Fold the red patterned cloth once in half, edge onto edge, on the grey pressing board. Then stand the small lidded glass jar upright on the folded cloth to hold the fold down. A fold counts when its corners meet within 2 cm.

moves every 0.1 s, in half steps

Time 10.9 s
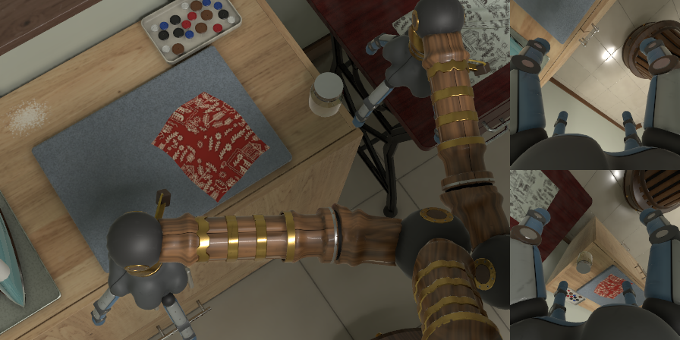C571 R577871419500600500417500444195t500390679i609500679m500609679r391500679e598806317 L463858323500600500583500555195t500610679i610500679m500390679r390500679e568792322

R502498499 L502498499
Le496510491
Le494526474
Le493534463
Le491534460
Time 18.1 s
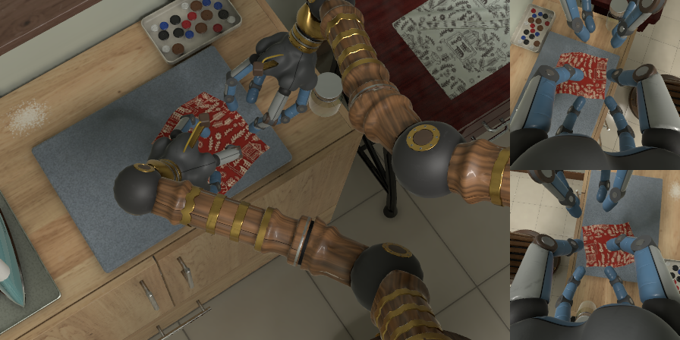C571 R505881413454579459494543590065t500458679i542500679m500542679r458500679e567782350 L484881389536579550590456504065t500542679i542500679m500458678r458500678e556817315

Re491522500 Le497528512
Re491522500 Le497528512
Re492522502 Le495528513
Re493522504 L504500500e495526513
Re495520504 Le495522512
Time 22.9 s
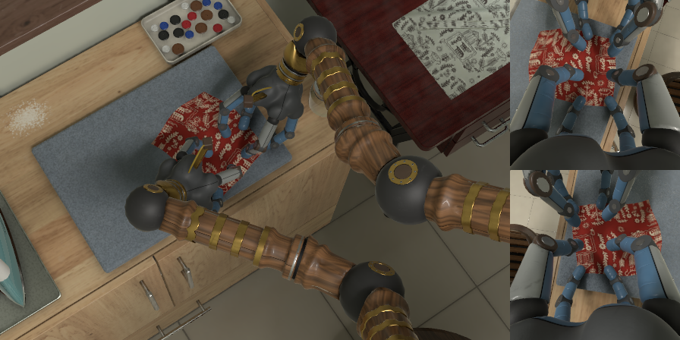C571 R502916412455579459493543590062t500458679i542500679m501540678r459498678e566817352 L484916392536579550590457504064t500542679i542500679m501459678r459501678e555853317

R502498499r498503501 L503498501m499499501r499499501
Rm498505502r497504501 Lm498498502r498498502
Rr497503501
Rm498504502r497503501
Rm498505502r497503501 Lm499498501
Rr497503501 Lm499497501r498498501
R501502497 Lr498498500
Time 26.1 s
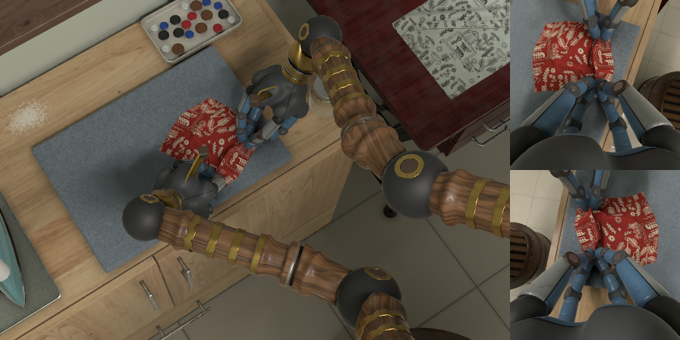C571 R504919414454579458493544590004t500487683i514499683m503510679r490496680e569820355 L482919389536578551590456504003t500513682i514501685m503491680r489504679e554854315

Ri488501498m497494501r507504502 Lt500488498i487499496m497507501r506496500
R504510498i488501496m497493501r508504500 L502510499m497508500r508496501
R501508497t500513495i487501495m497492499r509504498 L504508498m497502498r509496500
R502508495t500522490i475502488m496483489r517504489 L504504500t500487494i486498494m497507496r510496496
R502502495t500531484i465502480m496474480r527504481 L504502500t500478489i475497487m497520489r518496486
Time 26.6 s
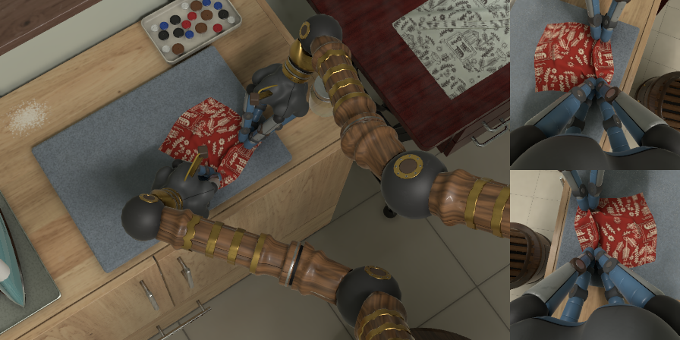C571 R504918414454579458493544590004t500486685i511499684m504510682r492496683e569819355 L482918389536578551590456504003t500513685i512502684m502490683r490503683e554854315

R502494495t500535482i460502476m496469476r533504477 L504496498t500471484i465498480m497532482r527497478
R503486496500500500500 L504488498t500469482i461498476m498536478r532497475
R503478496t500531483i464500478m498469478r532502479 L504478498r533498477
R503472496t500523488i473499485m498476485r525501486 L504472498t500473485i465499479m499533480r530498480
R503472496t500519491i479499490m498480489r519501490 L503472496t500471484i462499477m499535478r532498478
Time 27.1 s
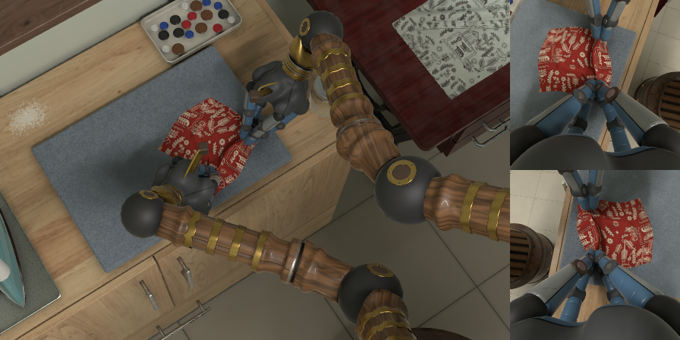C571 R504914414454579458493544590004t500489684i509502683m502513682r490499683e566818351 L482913389536578551590456505000t500510683i510501684m501491683r489502681e555854316

R502474499 L504474498m499536477
R502480499 L502482499
R502488499 L502488499r533498478
Lr533499478
hold
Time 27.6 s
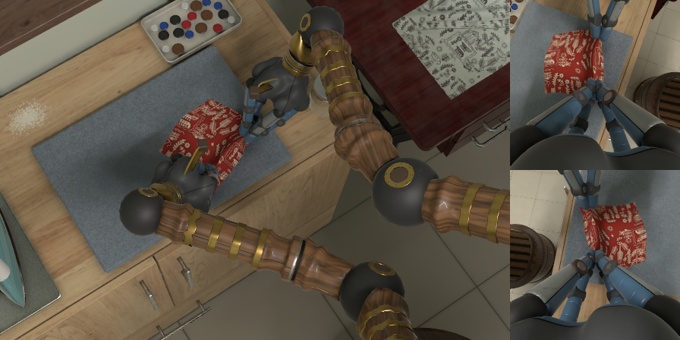C571 R504910414455579458493544590004t500489684i509502683m502513683r490499683e565816350 L482910389536578551590456505000t500508683i509499683m499491683r490499681e556853317

R504498498
hold
hold
Lt500495497i495500497m501504497r504500498
Lt500498496i497500496m501502496r503500498
Li497499495
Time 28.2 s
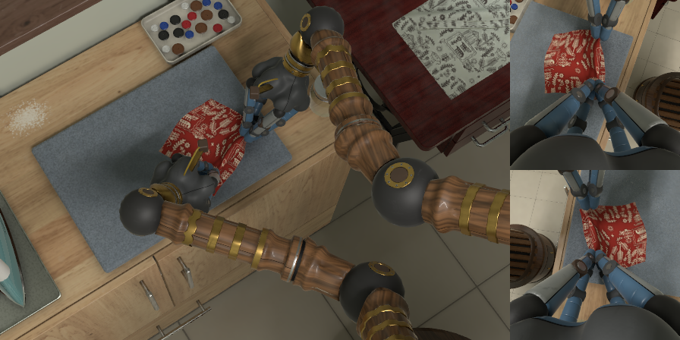C571 R504910414455579458493544590004t500489684i509502683m501513683r490499683e565816350 L482910389536578551590456505001t500510683i511499684m500489683r488500682e556853317

L502498499t500497496m500504496r504500497
Lm500505496r505499497
Lt500494496i492499495m500507495r507499496
Li491499495m500509495r508499496
Lt500494496i490500495r508499496
Li491500495
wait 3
Lt500495497r507499496
hold
Li492500495m501508495r507498496
hold
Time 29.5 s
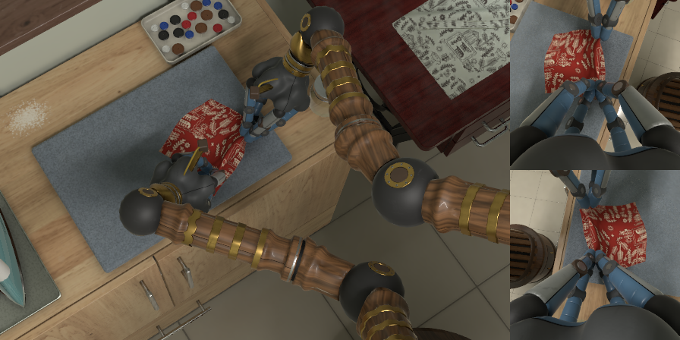C571 R504910414455579458493544590004t500489684i509502683m501513683r490499683e565816350 L482910389536578551590456505002t500511680i512500681m500489681r489500680e555853317

hold
Lt500495497
Li492500496m501507496r506498497
Lt500496497
hold
Li492501496
Lr505497497
hold
Lr505498497
hold
Li493501496r505498497
Lm502506496
Lt500496497
hold
hold
hold
Lt500496498
Lm501506497
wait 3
Lr504499497
Li494501496
hold
Lt500497498
hold
Lt500502500i501500500m501498500r498498501
Lt500502498i499500497m500501497r498498498
Li498500497
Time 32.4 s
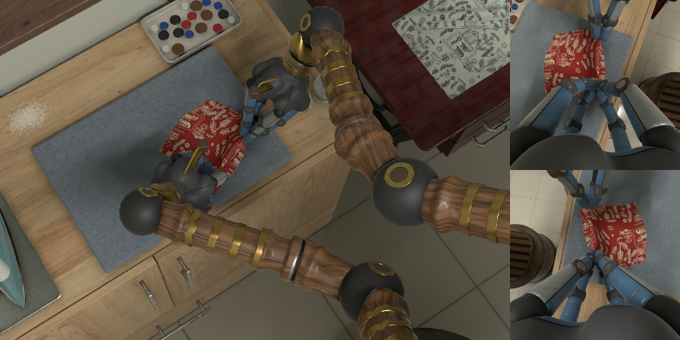C571 R504910414455579458493544590004t500489684i509502683m501513683r490499683e565816350 L482910389536578551590456505005t500513678i513501680m501488679r487499679e555853317

Li496500496m500503496r501499497
Lt500493495i487500492m501513492r511499493
Lt500486491i478500485m501521485r520499486
Lt500489493i482500488m501518489r516499490
Lt500497498i492500495m500508496r505499497
Lt500503502i501500500m500499501r497499502
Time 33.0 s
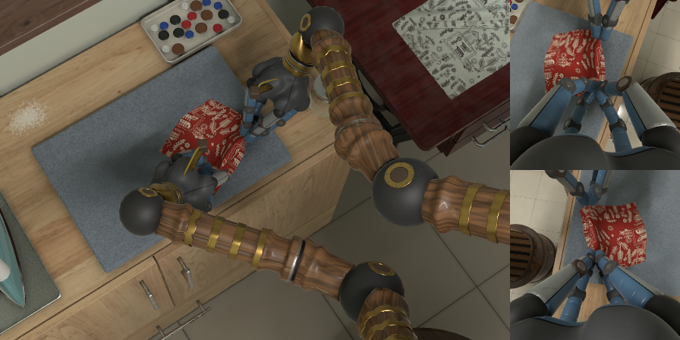C571 R504910414455579458493544590004t500489684i509502683m501513683r490499683e565816350 L482910389536578551590456505001t500511675i511501677m501490676r489499675e555853317

Lr497499502
Lt500502501m499499500
Lt500500499i497500499m499501499r500499500
Lt500493495i487500492m500512492r510499493
Lt500486492i478500486m500521486r520499487
Lt500487491i479500485m500521485r520499486
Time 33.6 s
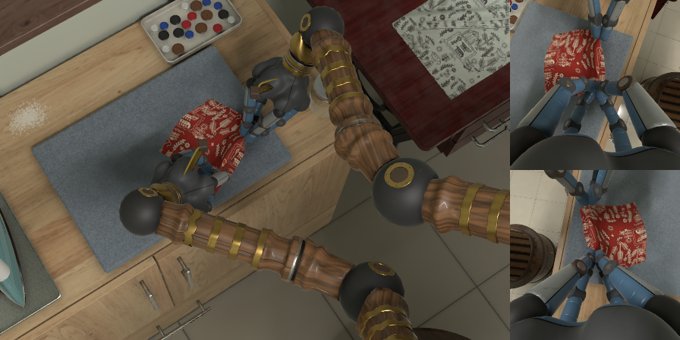C571 R504910414455579458493544590004t500489684i509502683m501513683r490499683e565816350 L482910389536578551590456505000t500511675i511501676m501491675r489499675e555853317

Lt500494496i488500492m499511493r509499494
Lt500501500i497501498m499502499r500499500
Lt500504502i501501501m499498501r496499502
Lm499498501r497500502
hold
Lm499501500
R502500499 L502496499t500508502i507500501m499493502r494500502
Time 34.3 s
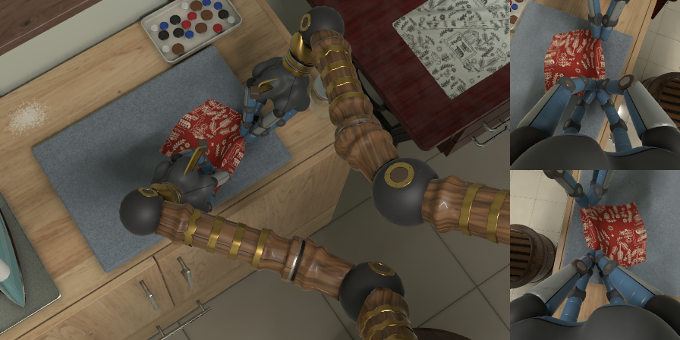C571 R504910414455579458493544590004t500489684i509502683m501513683r490499683e565816350 L482910389536578551590456505007t500515677i513502677m500488677r485499677e555853317

R502504499 Lt500522502i523500502m499478503r480500502
R504508498 L502494499t500529501i532500502m500468502r471500502
R504512498 L502492499t500523500i527499501m500473501r475500501
R502512499e510500520 L502490499498502501500t500512500i515499500m500484500r485500500
R502512499 L502490499t500503501i505499500m500494500r495500500
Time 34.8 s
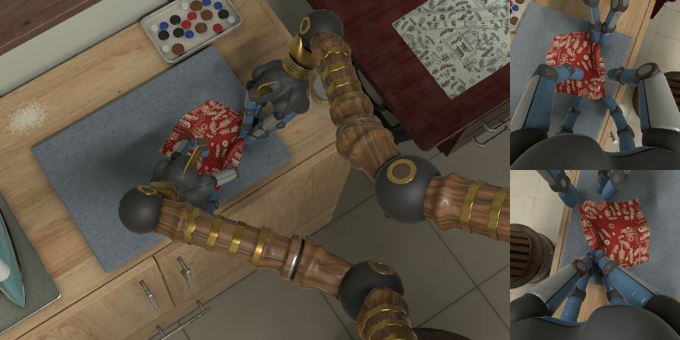C571 R504913414454578458493544590004t500489684i509502683m501513683r490499683e566817351 L482908389536579550590457504069t500545678i544501679m500457679r456499679e555852317

R502512499t500520490i477498488m499478487r521501488 L500490500m500499500
R504514498t500519491i479498489m499479488r520501489 L502490499t500498500i499499500
R504512498 L502492499
R504508498 L502494499m500501500r501500500
R504506498 Lt500499500i499500500
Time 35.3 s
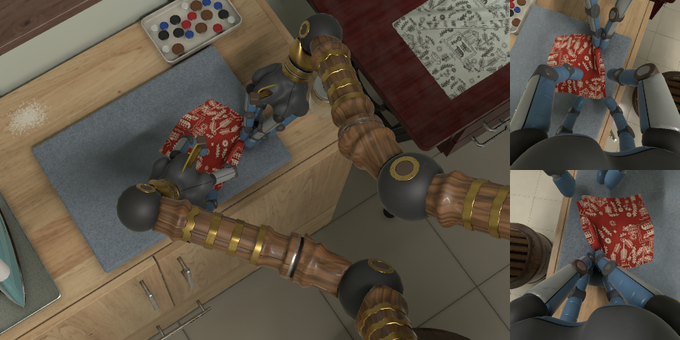C571 R504917414455579458493544590004t500489684i509502683m501513683r490499683e568818353 L482907389536579550590457504068t500544679i544500679m500456679r456499679e555852318

L502496499i499500500
hold
R502500499t500521489i476498487m499477486r523501487 Lt500499500i499500500r501501500
Rt500519490i479498489m499479488r520501489
R504500498t500520490i478498489m499478487r522501488
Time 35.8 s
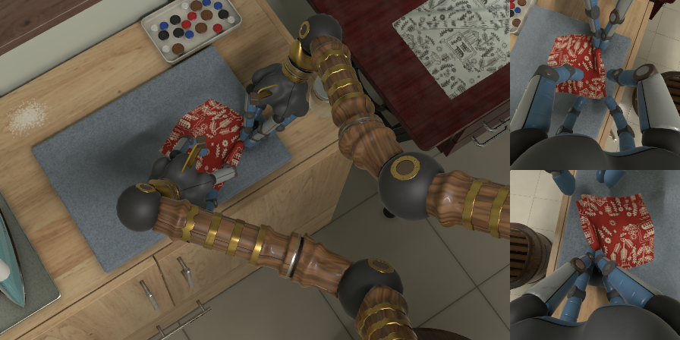C571 R504917414454579458493544590004t500489684i509502683m501513682r490499683e568819353 L481907389536579550590457504066t500542679i543500679m500457679r457500679e555852318

Rt500523489i475498487m499475485r524501486
Rt500525487i472499484m499473483r527501484
Rt500527486i469499482m499470481r530501482
Rt500529485i466498480m499468479r533501480
Rt500530483i463498477m499465476r535501477
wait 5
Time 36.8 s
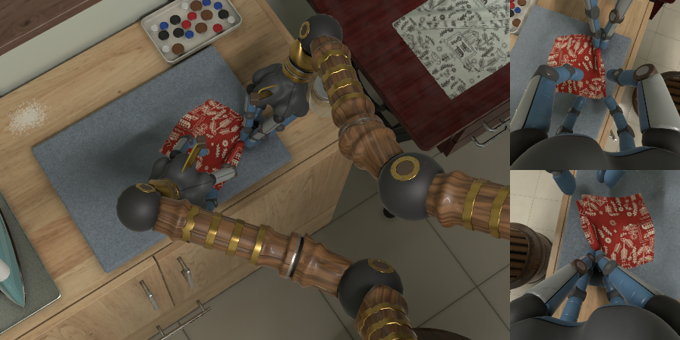C571 R504918414454579458493544590003t500490684i509502683m501513682r490499683e568819353 L481907389536579550590457504066t500542679i543500679m500457679r458500679e555852318

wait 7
L504500498t500499500i498500500m500502500r502500500
L505504497t500493500i492500500m500508500r508500500
L508506498t500489500i488500500m500512500r512500500
L508508498t500489500i488500500m500512500r512500500
L507508496t500489500i487500500m500513500r513500500
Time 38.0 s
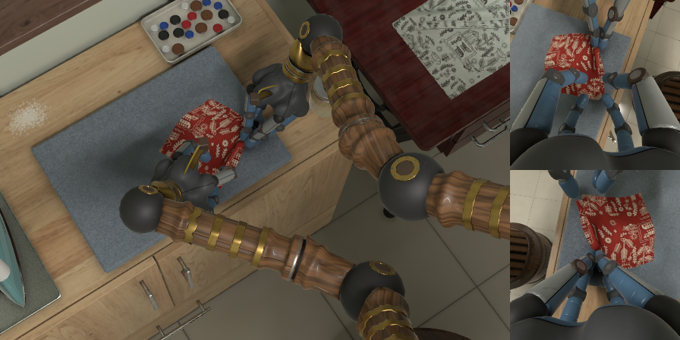C571 R504918414454579458493544590003t500490684i509502683m501513682r490499683e568819353 L483909389536579550590457504043t500531679i531500679m500468679r469500679e556852317

L507510496t500489501i488500500m500512500r511500500
L507510496t500496499i493500497m500507497r508500497
L507512496500498500500t500499500i497500499m500502499r503500499
L507512496t500498499i498500499m500502499r502500499
L508512498t500490497i489500496m500511496r511500496
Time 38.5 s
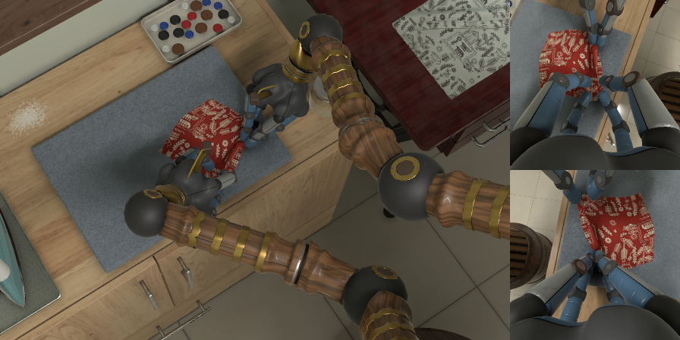C571 R504918414454579458493544590003t500490684i509502683m501513682r490499683e568819353 L484912388536579550590456505026t500523678i522500678m500477678r478500678e557854315

L506512499t500499500i500500501m500500501r500500501e498498505
L504512498t500499499i498500499m500502499r502500499e496496506
L502510499t500494497i491500496m500508496r509500496
L501508497t500499500i499500500m500501500r501500500
Rt500528485i466498480m499468479r532501480 L502504499t500495498i493500497m500507497r507500497
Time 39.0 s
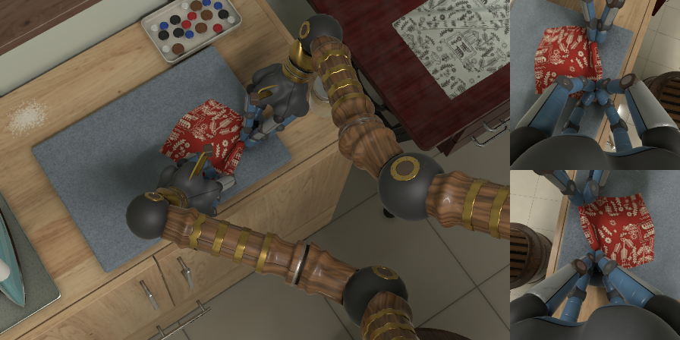C571 R504918414454579458493544590003t500490684i509502683m501513682r490499683e568819353 L484915388536579550590456505012t500517676i514500675m500485675r486500675e557854315

Rt500530483i464498477m499465476r535501477 L502502499t500505503i508500504m500493504r492500504
L502504499
L502508499
L502508499
L502506499
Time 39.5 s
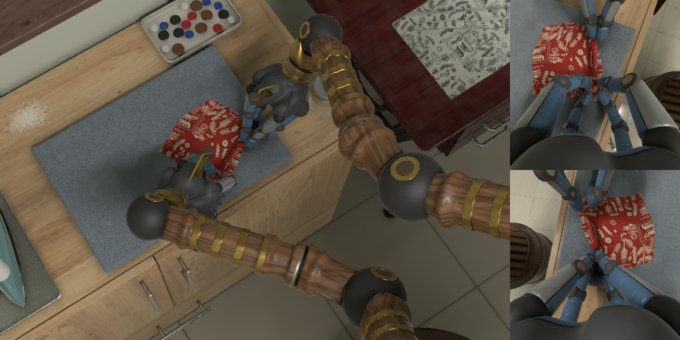C571 R504918414454579458493544590003t500490684i509502683m501513682r490499683e568819353 L484918388536579550590456505022t500521679i521500679m500480678r480500679e557854315

hold
L504502498m500499501
hold
Lm500498501
Lr498499501
Lr497499501
Lm499497502
Lm499496502
Lm498496502
Lr496498502
hold
Lm498495502
Lt500503500i503500500m498493502r494498502
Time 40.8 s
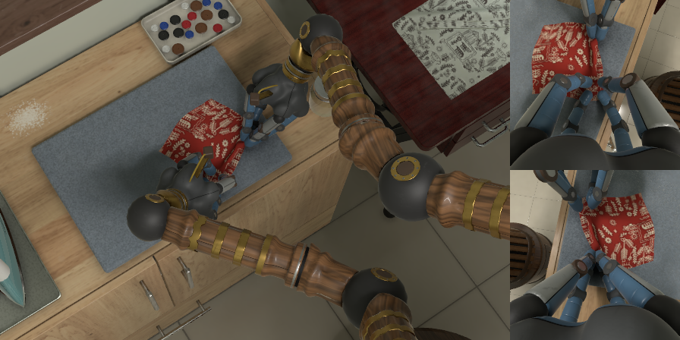C571 R504918414454579458493544590003t500490684i509502683m501513682r490499683e568819353 L484918388535579550590457505021t500521679i521500679m500480678r480500678e557855315

L504502503m498492502r493498502
L502502504500502500500t500503500i504500500m498490503r491498502
L502502504t500503500i504500500m499488503r489499502
L503502505t500503500m499488503r489499502
L502500504t500504500i504500500m500485503r486499502
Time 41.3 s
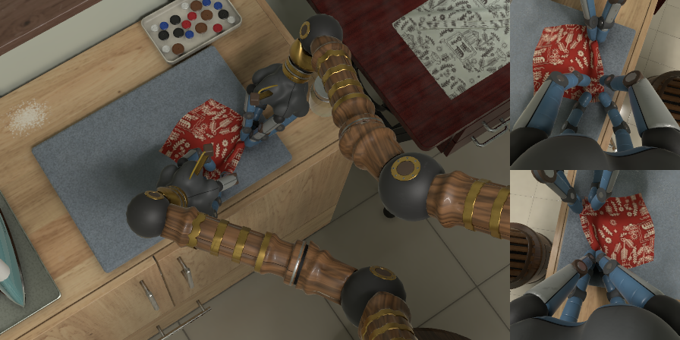C571 R504918414454579458493544590003t500490684i509502683m501513682r490499683e568819353 L484917389536579550590457504030t500526679i526500678m499476678r475500678e556854315

L502500504t500504500m500485503
L502502504t500505501i505500501m500484503r485499503
L501502502t500504500i504500500m500485503
L501502502t500505500i505500500m500484503r485500503
L501502502i504500500m500485503r486500503
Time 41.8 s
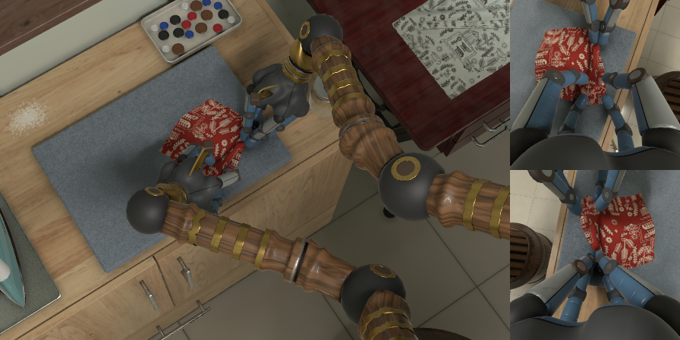C571 R504918414454579458493544590003t500490684i509502683m501513682r490499683e568819353 L484916390536579550590457504048t500533679i532500679m500465678r466499678e556853316

L501504502t500505500i506500500m500483503r484500503
L501504502t500504500r485500502
L503504501t500505500i506500500m499483502r484500502
L501504502t500504500m499484502r484499502
L501504502t500505500i505500500m499482502r484499502
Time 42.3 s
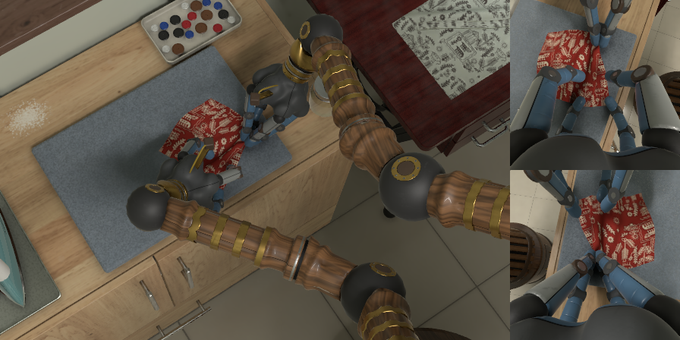C571 R504918414454579458493544590003t500490684i509502683m501513682r490499683e568819353 L484916392536579550590457504063t500540679i539500679m500457677r457501678e556853317

L501504502m499484503r485499503
Lt500502500
Lm499488504r488499504
Lr489499504
Lm499489504r490499504
Lm499489504
L500512496502498499500m499490504r491498504
L497516495t500497500i497500500m499496502r497499502
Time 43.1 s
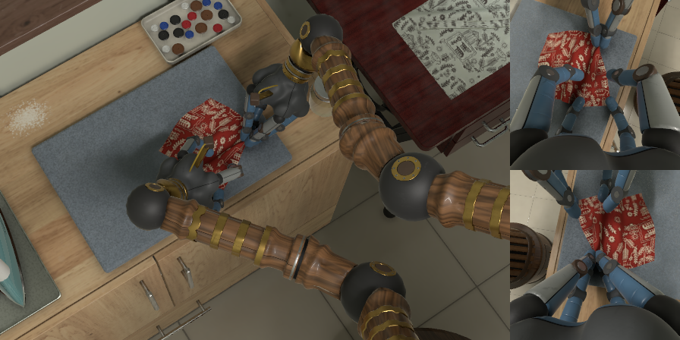C571 R504917414454579458493544590003t500490684i509502683m501513682r490499683e568819353 L484915392535579550590457504067t500542679i542500679m501456678r456501678e556853317

L497518495t500495500i495500500m499502501r503499501
Rt500527486i468498481m499469480r531501481 L498518496m498504501r504498501
Rt500520490i476498488m499477487r523501488 L500518496t500495500i495500500m497503501r503496501
Rt500523488i473498485m499474484r525501485 L503516496t500495500i495500500m496502501r503495501
Rt500525487i470498483m499471482r528501483 L503514496t500495500i495500500m495502501r502494501
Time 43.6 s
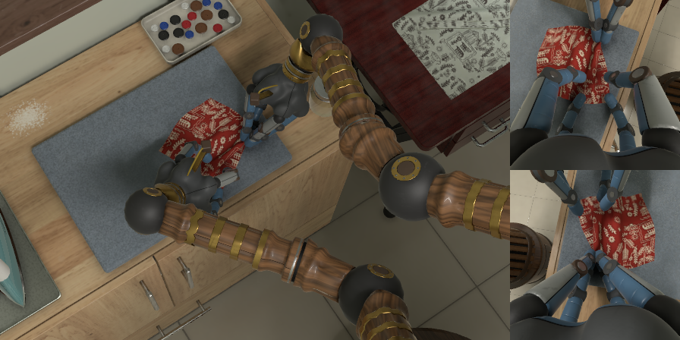C571 R504917414454579458493544590004t500490684i509502683m501513682r490499683e568819353 L483917391535579550590457505050t500535679i536500679m505465677r465506677e555853316

Rt500527486i467498481m499469480r531501481 Lt500495500i495500500m495501502r502494502
Rt500529484i465498478m499466477r534501478 L503512496t500495500i495500500m495501502r501494502
Rt500530483i463498477m499465476r535501476 L503512496t500495500i495500500m495501502r501495502
Rr535501477 L503512496t500495500i495500500m495501502r501495502
L502512495t500495500i495500500m495501502r501495502
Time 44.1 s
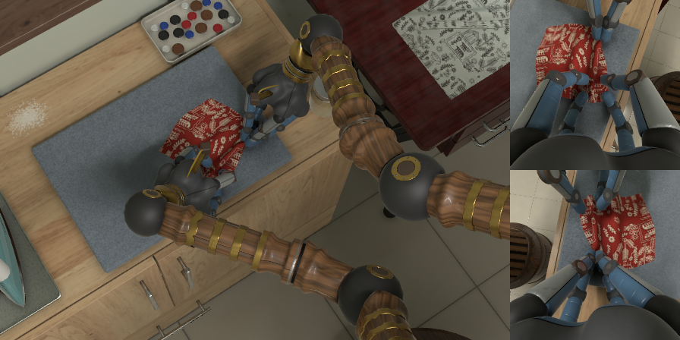C571 R504917414454579458493544590003t500490684i509502683m501513682r490499683e568819353 L483918390535579550590457505035t500527679i528500679m505473677r473505677e555854316

L502512495t500495500i495500500m495501502r501495502
L500512496t500495500i495500500m495501502r501494502
L500512496t500495500i495500500m495501502r501494502
Lt500495500i495500500m495501502r501494502
L503512496t500495500i494500500m495501502r501495502
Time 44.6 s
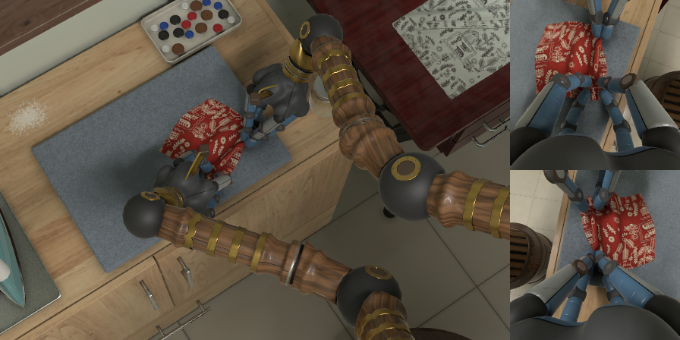C571 R504917414454579458493544590003t500490684i509502683m501513682r490499683e568819353 L482919390535579551590457504020t500520679i522500679m505480677r480505677e554854315

L502512495t500495500i494500500m495500502r501495502
Lt500495500i494500500m495500503r500495503
L502510495t500495500i494500500m495500503r500495503
L500512496t500495500i494500500m495500503r500495503
L500512496t500494499i493500499m494501502r501495502
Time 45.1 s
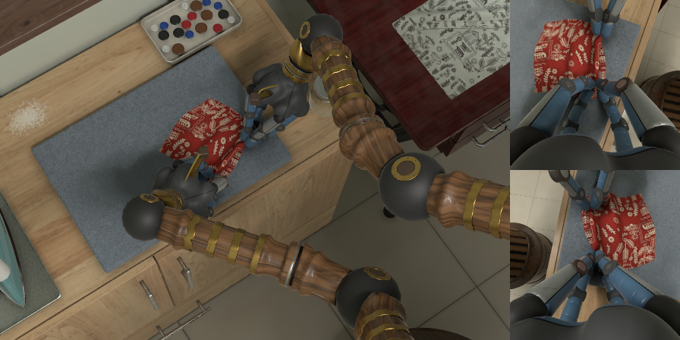C571 R504917414454579458493544590003t500490684i509502683m501513682r490499683e568819353 L482919389535579551590457504008t500514680i514501680m506486677r487506677e554854315

Lt500493499i492499499m494501502r502494502
Lt500492499i491499500m495502502r503494502
Lt500491498i490498500m495503502r503494501
L502510499t500488498i489498498m495504501r505494500
L504502498m495505500r506494500
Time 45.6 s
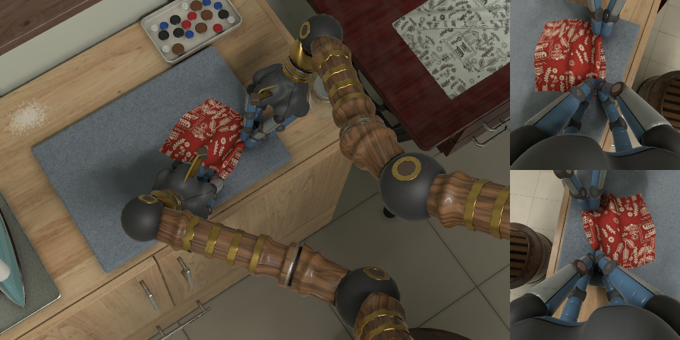C571 R504917414454579458493544590003t500490684i509502683m501513682r490499683e568819354 L482919388536578551590456504004t500513684i512502684m504489679r488505680e554854315

L504496498m496507501r508495501
L502498499m497509500r509496500
L502500499i491499496m498510498r510497498
Lt500481491i479499490m499516489r518497490
Lt500473486i468499482m499526480r529497481
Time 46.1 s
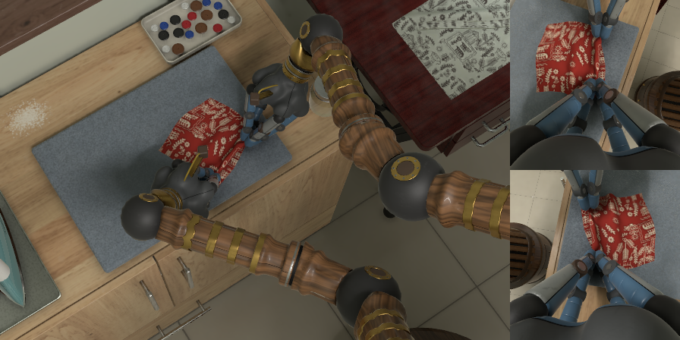C571 R504917414454579458493544590003t500490684i509502683m501513682r490499683e568819353 L482918389536578551590456504003t500512685i511501684m501490683r490503684e554854315

Lt500468483i461499477m499532475r535497476
L502502499500500500500t500469483
hold
Lm499533477
hold
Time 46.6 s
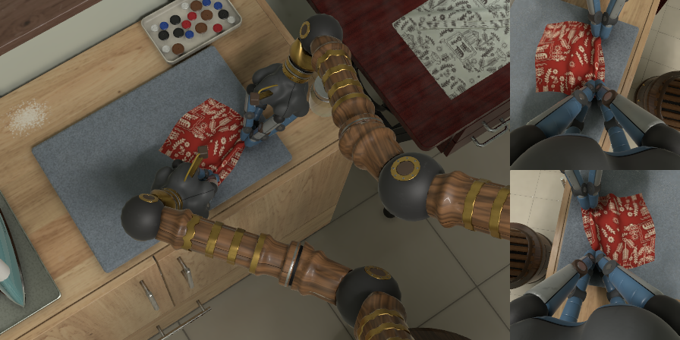C571 R504917414454579458493544590003t500490684i509502683m501513682r490499683e568819353 L482918389536578551590456504001t500510683i508500683m501489682r490501683e554854315

hold
hold
hold
hold
hold
hold
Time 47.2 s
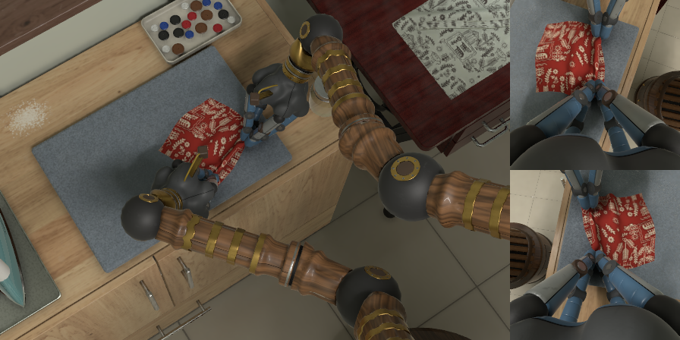C571 R504917414454579458493544590003t500490684i509502683m501513682r490499683e568819353 L482918389536578551590456504002t500509683i508499683m501488682r490501683e554854315

hold
hold
hold
hold
R502494499 L502496499
R502488499 L502490499
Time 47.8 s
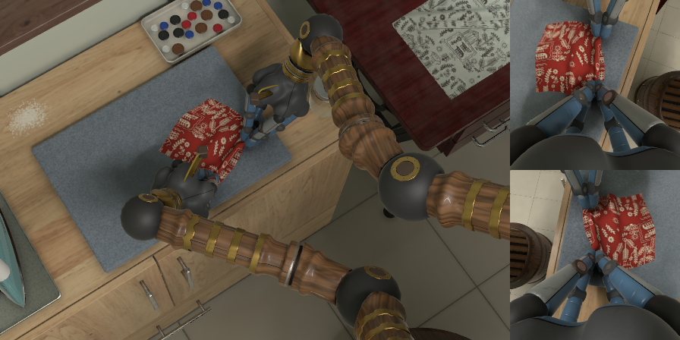C571 R504917414455579458493544590003t500490684i509502683m501513682r490499683e568819353 L482918388536578551590456504002t500509683i508499683m501488682r490501683e554854315

R501480497t500527485i467498480m499468479r532501480 L502482499t500474486i468501481m499530480r531499480
R501474497t500521490i476498487m499476486r523501487 L504474498t500472485i465501479m499533478r533500478
R501470497t500518491i480498489m499479488r520501489 L504470498t500474486i468501481m499530480r530500481
R502470499 L504470500t500472485i465501479m499533478r533500478
R502474499m499479488 L503474501t500472484i464502477m499534476r535500477
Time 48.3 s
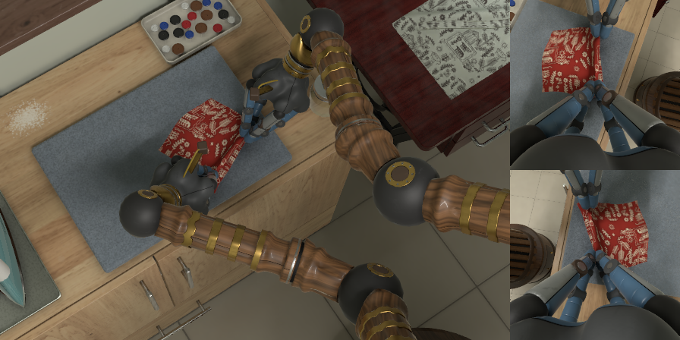C571 R504911414454579458493543590004t500490684i509502683m501514682r490499683e565816350 L482911388536579551590456504001t500508683i508498683m501487682r490500683e555853316

R502480499i479498489 L503480501
R504486498 L502486499
R504490498 L502490499
hold
R502496499
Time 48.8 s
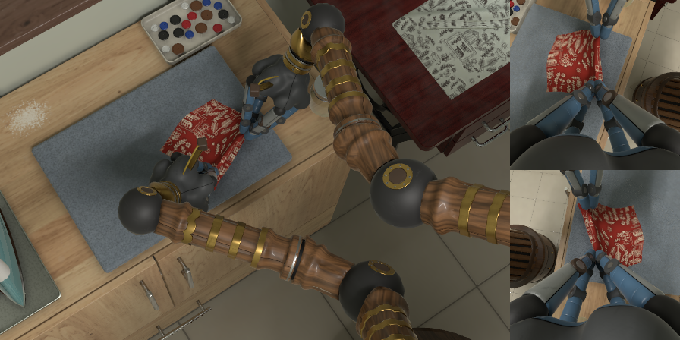C571 R504907414455579458493544590004t500490684i509502684m501514682r490499683e564815349 L482908389536579551590456504002t500509683i508498683m501487682r490500683e555853317

L504498498
L504498498498500501500
hold
hold
L502498499
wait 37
Le486508489
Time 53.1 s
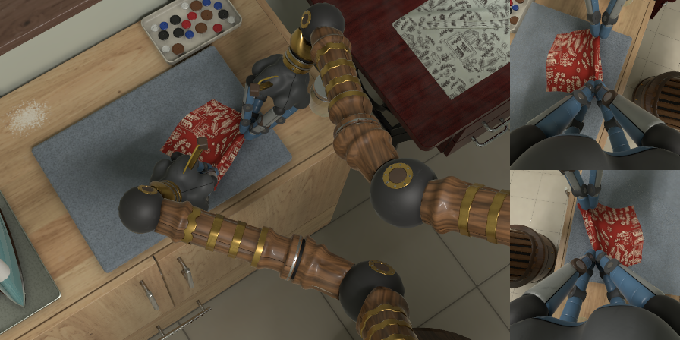C571 R504907414455579458493544590004t500490684i509502684m501514682r490499683e564815349 L482908389536579550590456505002t500509683i508498683m501487682r490500683e555853317

Le480520472
Le477526467
R503498496 L502498499e477524467
L502498499502500499500e475522468
Le476518469
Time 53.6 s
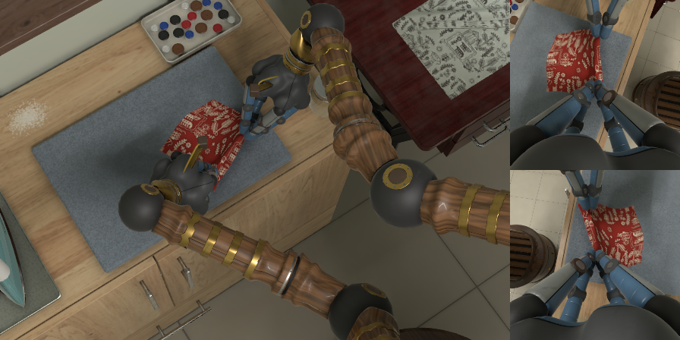C571 R504907414455579458493544590004t500490684i509502684m501514682r490499683e564815349 L482908389536579549590457505002t500509683i508498683m501487682r490500683e551859308

Le476518469
Le477516471
Le476514474
Le476512474
Le477510476
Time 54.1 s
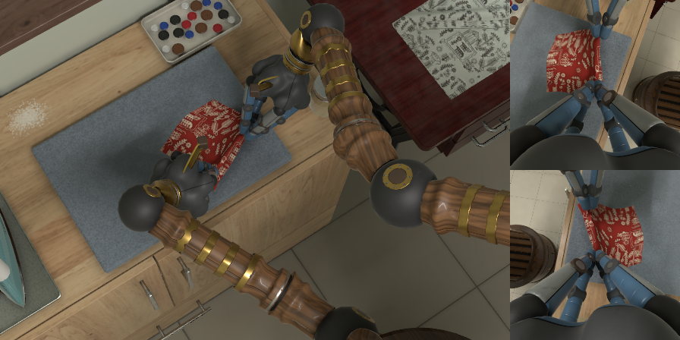C571 R504907414455579458493544590004t500490684i509502684m501514682r490499683e564815349 L482908389536579549590457505002t500508683i508498683m501487682r490500683e545864299

Le477508476
Le478508477
Le477508480
Le477506480
Le478504482
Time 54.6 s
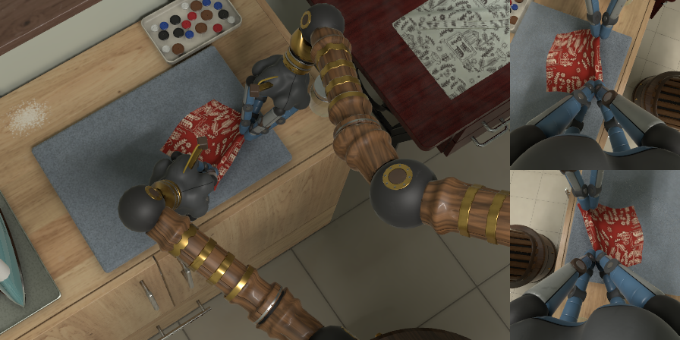C571 R504907414455579458493544590004t500490684i509502684m501514682r490499683e564815349 L482908389536579550590456505002t500508683i508498683m501487682r490500683e540867291

Le479502484
Le479504484
Le480502485
Le480502485
Le480500485
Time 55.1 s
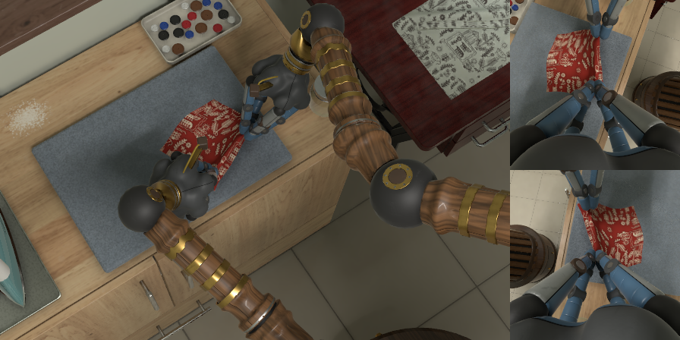C571 R504907414455579458493544590004t500490684i509502684m501514682r490499683e564815349 L482908389536579550590456505002t500508683i508498683m501487682r490500683e535869286

Le480500485
Le480500487
Le480500487
Le479498488
Le479498488
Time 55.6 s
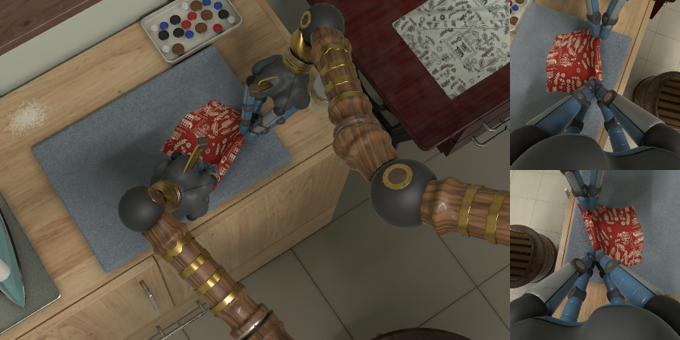C571 R504907414455579458493544590004t500490684i509502684m501514682r490499683e564815349 L482908389536579550590456505002t500508683i508498683m501487682r490500683e530869281

Le480498490
Le480498490
Le479498488
Le479498488
Le480496490
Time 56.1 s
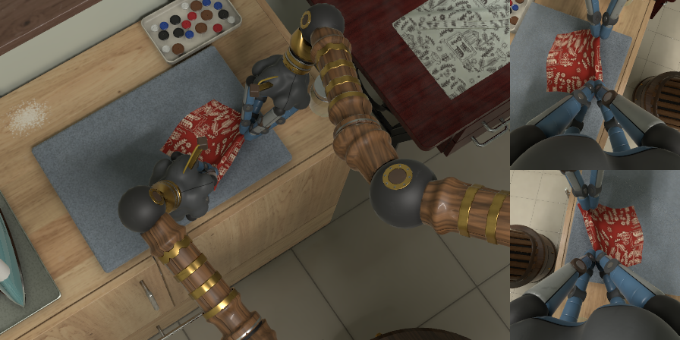C571 R504908414455579458493544590004t500490684i509502684m501514682r490499683e564815349 L482908389536579550590456505002t500508683i508498683m501487682r490500683e526870276

Le480496490
Le477496489
Le477494489
Le477494489
Le474494488
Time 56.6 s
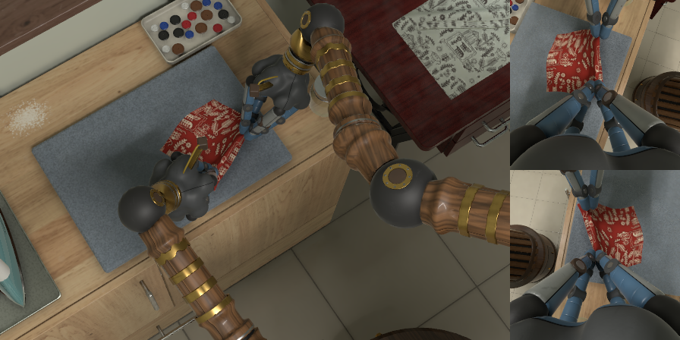C571 R504907414455579458493544590004t500490684i509502684m501514682r490499683e564815349 L482908389536579550590456505002t500508683i508498683m501487682r490500683e521869272

Le474494488
Le474492488
Le474492488
Le472492489
Le472490487
